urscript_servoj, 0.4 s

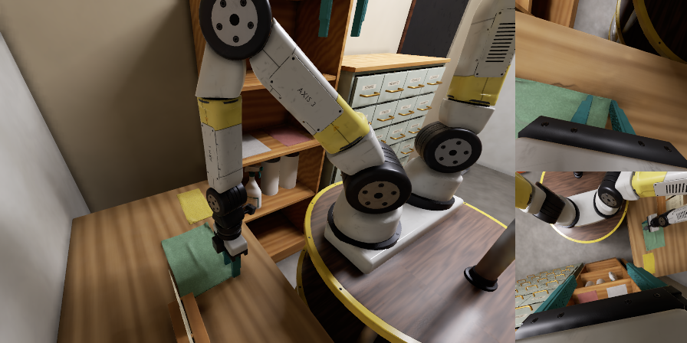R joints -39 1 6 79 -7 106 43, 355 30 1359, 0 0 -100, 0 100 0, 110. L joints 49 32 -9 140 -44 0 80, 256 423 764, 0 0 -100, -100 -5 0, 38. Camera -147 581 1363, 73 -44 -53, -51 -86 1
servoj([-0.6732, 0.0113, 0.1014, 1.3867, -0.1213, 1.8514, 0.7471]) # right
rq_move(0) # right
servoj([0.8624, 0.5574, -0.1601, 2.4501, -0.7639, 0.0031, 1.3942]) # left
rq_move(167) # left

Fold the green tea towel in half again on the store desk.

servoj([0.8559, 0.5653, -0.1523, 2.4386, -0.7594, 0.0110, 1.3946]) # left
rq_move(181) # left
